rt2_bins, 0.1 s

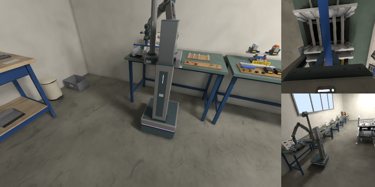R 392 343 146, 1 6 -100, 100 -9 0, 24. Base. Camera -1295 -133 569, 78 26 -57, 31 -95 0

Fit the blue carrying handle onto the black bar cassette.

0 128 128 127 128 128 128 255 128 128 128
